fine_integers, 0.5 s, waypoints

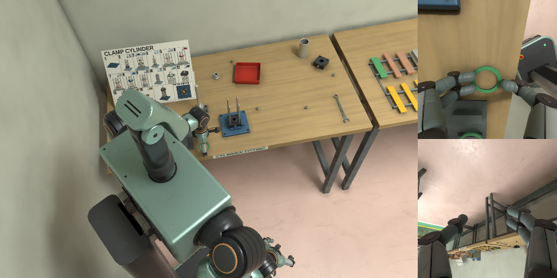R 283 -208 946, 51 12 -85, -23 97 0, 70, tips 0 -44 145, 12 43 147, -12 43 147. L 385 377 855, 0 0 -100, -53 -85 0, 39, tips 0 30 129, 12 -26 131, -12 -26 131. Base. Camera -69 -425 2317, 28 47 -84, 77 -63 -9
28342,-20761,94623,-2976,25703,803,6973,0,-4412,14543,1151,4284,14655,-1151,4260,14669,38497,37737,85538,-30183,8682,21,3929,0,3020,12926,1152,-2619,13063,-1152,-2620,13076,0,0,0

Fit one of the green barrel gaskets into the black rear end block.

28334,-20760,94627,-2976,25708,807,6963,0,-4340,14513,1151,4262,14656,-1152,4252,14671,38530,37681,85232,-30182,8681,22,3618,0,2676,12929,1152,-2644,13033,-1152,-2656,13047,8,-5,-2
